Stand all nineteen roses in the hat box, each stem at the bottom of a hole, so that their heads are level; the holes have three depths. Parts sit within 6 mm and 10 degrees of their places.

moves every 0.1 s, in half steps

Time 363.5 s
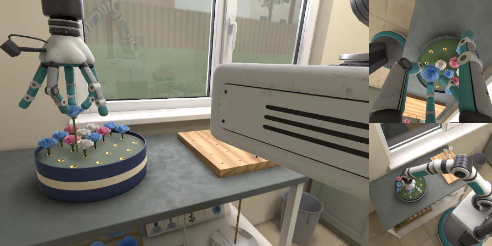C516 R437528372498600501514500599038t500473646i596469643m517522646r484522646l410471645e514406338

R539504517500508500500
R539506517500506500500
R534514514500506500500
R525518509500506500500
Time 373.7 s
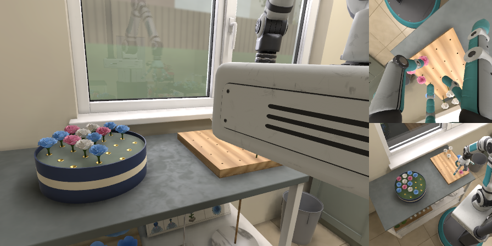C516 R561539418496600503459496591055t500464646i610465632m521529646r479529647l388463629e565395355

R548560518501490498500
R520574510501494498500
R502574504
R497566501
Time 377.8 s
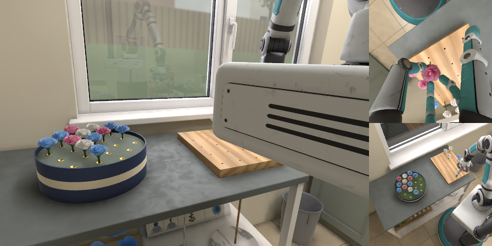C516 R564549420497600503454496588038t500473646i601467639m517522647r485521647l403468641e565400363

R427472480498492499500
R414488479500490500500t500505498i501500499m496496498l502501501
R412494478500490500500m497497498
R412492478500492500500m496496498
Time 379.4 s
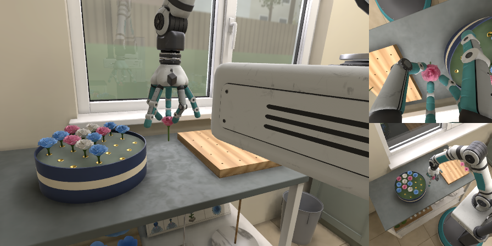C516 R487541402499600501431499573038t500473646i595469643m517522647r485521647l410471645e533401352

R417492478498492499500
R416492480498490499500i497501501m496495497l501500500
R415492482499490502500
R417494481499492502500i497501501l500500501
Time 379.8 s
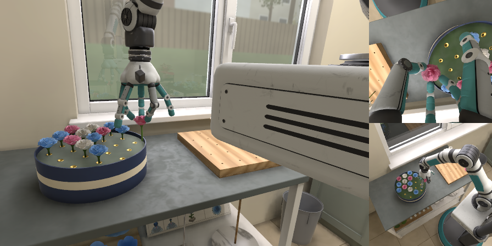C516 R468540397500600500427500568038t500473646i591470644m517522646r485521647l411471645e524405351

R420494481500492500500
R427494480500492500500
R436494481
R455504486499498502500
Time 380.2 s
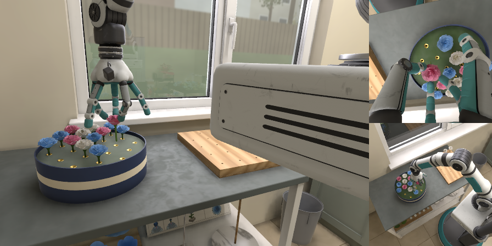C516 R451539393501600500423501564038t500473646i590471645m517522646r485521647l410471645e515410349

R472518492
R489526495
R499522497
R503512499
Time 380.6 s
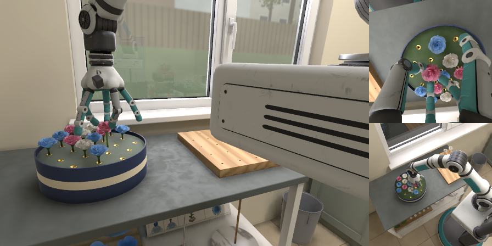C516 R447544392501600500423501564038t500473646i590471645m517522646r485521647l411471646e511413350

hold
R503500499
hold
hold
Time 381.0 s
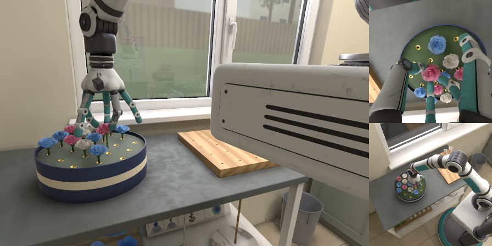C516 R447545392500600500423500564038t500473646i590471645m517522646r485521647l411471646e511414351

hold
hold
R504496500
hold
R504498500
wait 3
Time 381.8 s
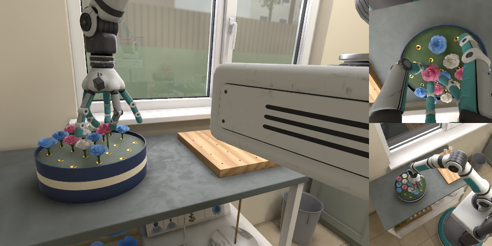C516 R447545392500600500423500564038t500473646i590471645m517522646r485521647l411471646e511414351

R503502499
R501508498499500497500
R501510498
R503510499
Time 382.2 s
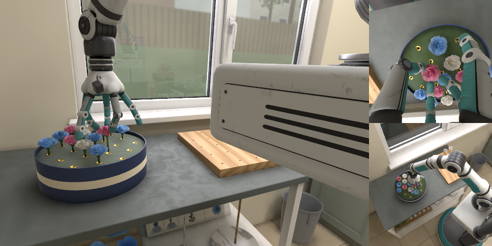C516 R447547391502600499423502564038t500473646i590471645m517522646r485521647l411471646e510415351

R503508499
R503508499
R503510499
R503510499
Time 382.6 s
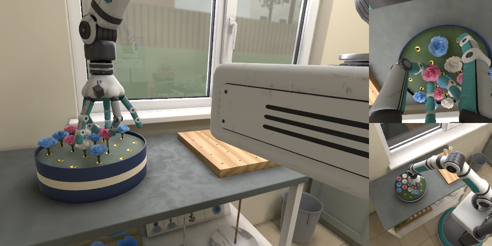C516 R447549391502600499423502564038t500473646i590471645m517522646r485521647l411471646e509416352

R504510500
R504508500
R503508499
R503510499
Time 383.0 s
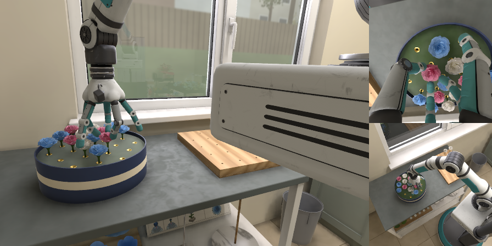C516 R447552392502600499423502564038t500473646i590471645m517522646r485521647l411471646e508417352

R503510499
R502510501
R503510499
R504510500
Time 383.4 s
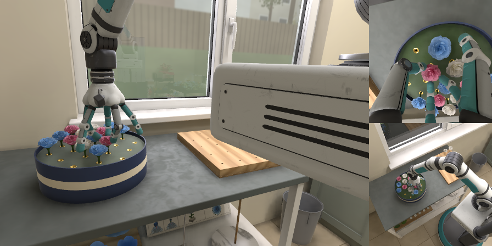C516 R447554392502600499423502564038t500473646i590471645m517522646r485521647l411471646e507419353

R503506499
R503502499
R503502499
R503504499
R503498499
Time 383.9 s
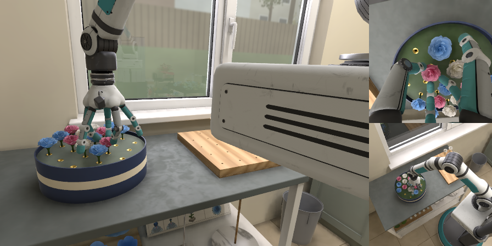C516 R447555392502600499423502564037t500473646i590471645m517522646r485521647l411471646e507420353

hold
hold
Rm496496498r503496498l499500499
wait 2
Rt500505498m497497499r503497499l501500500
Rt500502500m499499500r501499500l501500500
Rt500499500m501500500r500501500
hold
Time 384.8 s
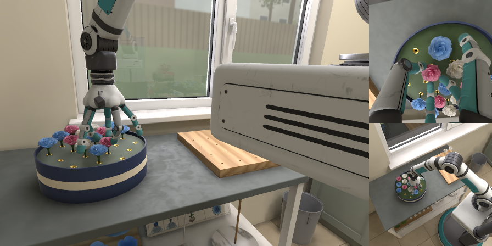C516 R447555392502600499423502564040t500472647i590471645m517523646r484522647l411471645e507419353

Rt500499500m501501500r500501500l499500500
Rt500499500r499501500
Rt500497500m502503500r498503500
hold
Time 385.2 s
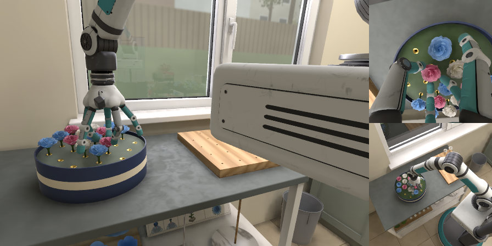C516 R447555392502600499423502564044t500470647i590471645m519525646r483524647l410471645e507420353

Ri508497496m501502500r498503500l493498496
Rt500499500i515495491l487496492
Rt500499500i516495490l487496492
Ri513496491l487496491
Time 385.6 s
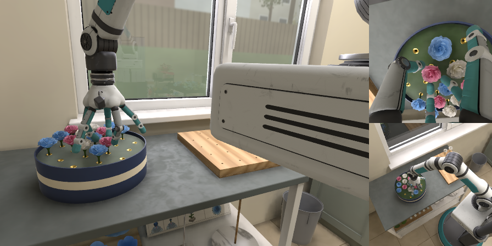C516 R447555392502600499423502564048t500468647i604466636m519526646r481526647l398467638e507420353

Ri510497492l490497493
Rl492497493
Rl495498495
R503496499i502499498
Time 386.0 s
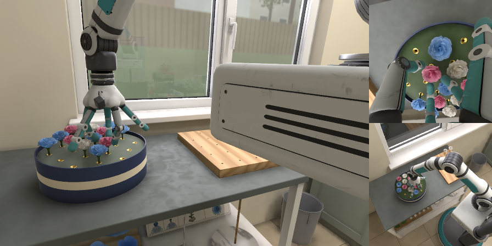C516 R447555392502600499423502564048t500468647i612464630m519526646r481526647l391465633e507420353

R502488501l496499496
R502478501l496499496
R503468499
R504462498
